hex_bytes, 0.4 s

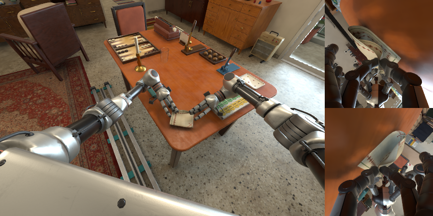R 174 586 431, -82 50 -29, -18 -69 -70, 0, tips 0 -9 146, 23 78 145, 0 9 149, -23 77 145. L 68 588 446, 57 50 -65, 18 69 70, 0, tips 0 11 146, 23 -78 145, 0 -4 148, -23 -78 145. Base. Head 14 52. Camera 621, 0 79 62, 100 0 0

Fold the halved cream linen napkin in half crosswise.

8037DC818800800800FFF800800800800800800800800800800800800810822812800800800FF0800800800800800800800800800800800800800800800800800
